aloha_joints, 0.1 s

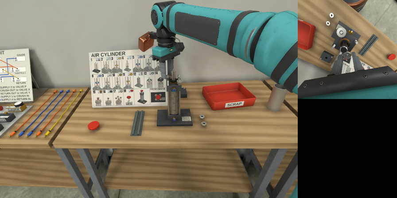R joints -16 -2 90 0 92 -16, 612 157 224, 0 1 -100, -52 85 1, 29. Base. Camera -18 317 539, 83 -10 -56, -17 -98 -9
[-0.275, -0.036, 1.571, 0.005, 1.604, -0.274, 0.26, 0.000, 0.000, 0.000]

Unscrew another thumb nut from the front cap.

[-0.272, -0.036, 1.569, 0.005, 1.604, 0.176, 0.26, 0.000, 0.000, 0.000]
